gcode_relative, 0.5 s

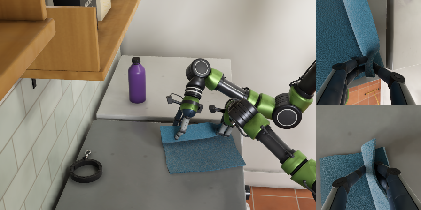R 640 -157 49, 35 13 -93, 19 -98 -6, 0, tips 0 -10 147, 12 7 148, -12 7 148. L 484 -200 52, 29 -44 -85, -8 -90 44, 0, tips 0 6 143, 12 -9 145, -12 -10 145. Camera 545 1277 970, 10 -87 -49, -99 -11 -1

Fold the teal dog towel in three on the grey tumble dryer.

T1 G91 G1 X-1.2 Y4.8 Z-6.3 A-2.0 B-0.4 C-0.7 S0.0
T2 G91 G1 X-1.9 Y5.7 Z-8.4
